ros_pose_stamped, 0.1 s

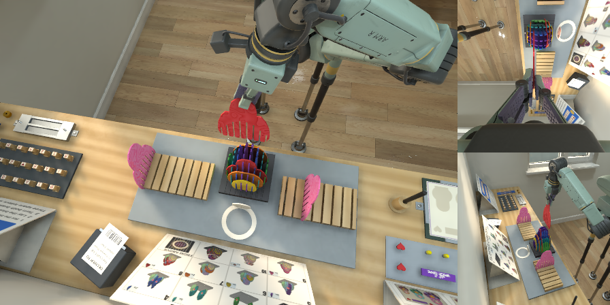R 585 -111 1210, 0 -25 -97, 100 0 0, 2. Camera 870 -55 1650, -36 -14 -92, -22 97 -6
pose: {position: {x: 0.5849, y: -0.1107, z: 1.2099}, orientation: {x: 0.701, y: 0.702, z: -0.090, w: 0.088}}
gripper: {position: 0.0025}

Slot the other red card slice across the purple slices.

pose: {position: {x: 0.5811, y: -0.0953, z: 1.2070}, orientation: {x: 0.698, y: 0.705, z: -0.089, w: 0.085}}
gripper: {position: 0.0000}
